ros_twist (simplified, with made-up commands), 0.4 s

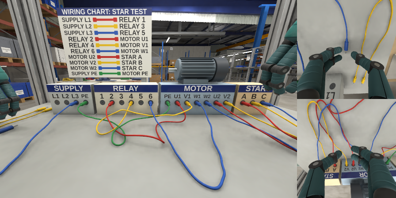R 441 -311 149, 23 0 -97, 1 100 0, 22, tips 0 -20 146, 12 19 147, -12 19 147. L 497 443 61, 1 -1 -100, 14 99 -1, 21, tips 0 20 146, 12 -19 146, -12 -19 147. Base. Head 0 15. Camera 199 0 182, 97 0 -26, 0 -100 0

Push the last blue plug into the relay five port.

right_twist: {linear: {x: 0.000, y: 0.000, z: 0.000}, angular: {x: 0.00, y: 0.00, z: 0.00}}
right_gripper: {position: 0.022}
right_thumb: {thumb_x: 0.000, thumb_y: 0.000, thumb_z: 0.000}
right_index: {index_x: 0.000, index_y: 0.000, index_z: 0.000}
right_middle: {middle_x: 0.000, middle_y: 0.000, middle_z: 0.000}
left_twist: {linear: {x: -0.008, y: 0.003, z: -0.030}, angular: {x: 0.02, y: 0.02, z: -0.02}}
left_gripper: {position: 0.021}
left_thumb: {thumb_x: 0.000, thumb_y: 0.000, thumb_z: 0.000}
left_index: {index_x: 0.000, index_y: 0.000, index_z: 0.000}
left_middle: {middle_x: 0.000, middle_y: 0.000, middle_z: 0.000}
cmd_vel: {linear: {x: 0.000, y: 0.000}, angular: {z: 0.000}}
head: {pan: 0.00, tilt: 0.00}
